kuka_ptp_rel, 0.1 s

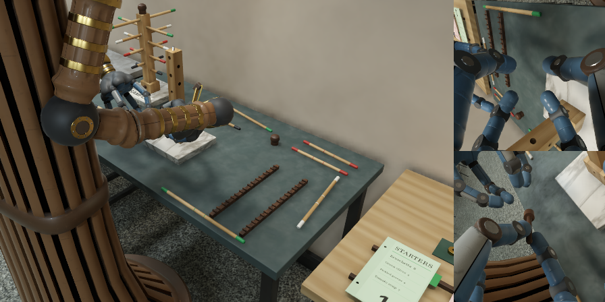R joints 10 -33 5 110 62 -88 77, 297 -70 964, 14 85 -50, -9 -50 -86, 2, tips 0 -10 178, 115 0 177, 0 12 178, -115 0 177. L joints -21 -25 16 108 56 -89 -52, 312 54 944, -13 -75 -64, -62 57 -54, 52, tips 0 36 179, 36 0 179, 0 -36 179, -36 0 179. Torso joints 657. Camera -573 -856 1657, 70 44 -56, 53 -84 1

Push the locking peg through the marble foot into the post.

R: PTP_REL {A1 -0.21, A2 -0.06, A3 -0.44, A4 -0.22, A5 0.30, A6 0.58, A7 -0.19}
R: GRIP(0.0)
L: PTP_REL {A1 -0.01, A2 0.01, A3 -0.12, A4 -0.11, A5 -0.03, A6 0.15, A7 -0.01}
L: GRIP(52.3)
